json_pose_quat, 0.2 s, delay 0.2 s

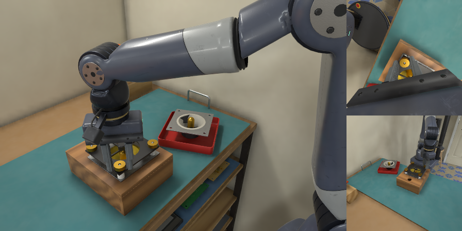R 452 222 126, -1 0 -100, 58 82 0, 32. Camera 67 421 511, 62 -58 -53, -68 -73 0
{"arm": {"position": [0.452, 0.222, 0.126], "rotation": [0.004, -0.302, -0.953, 0.001], "gripper": 0.032}}

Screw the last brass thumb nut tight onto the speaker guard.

{"arm": {"position": [0.452, 0.222, 0.125], "rotation": [0.002, 0.118, -0.993, 0.001]}}
